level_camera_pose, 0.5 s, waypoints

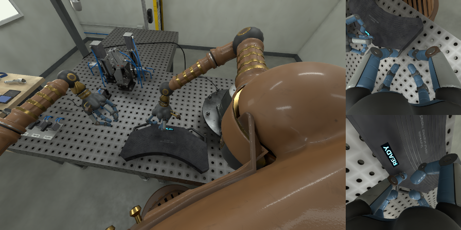R -84 763 454, -18 94 -31, -95 -24 -19, 13, tips 0 2 178, 34 0 132, 0 34 132, -34 0 132. L -357 635 424, 46 86 -24, -34 -8 -94, 45, tips 0 33 179, 33 0 179, 0 -32 179, -33 0 179. Camera 845, 0 81 59, 100 0 0
R479691363482594469405476481013t500500500i500500500m500500500r500500500 L411659356546586476466492406045t500500500i500500500m500500500r500500500

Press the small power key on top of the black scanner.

R479692363482594470405476481017t500495503m500501500 Lm499500500r499500500
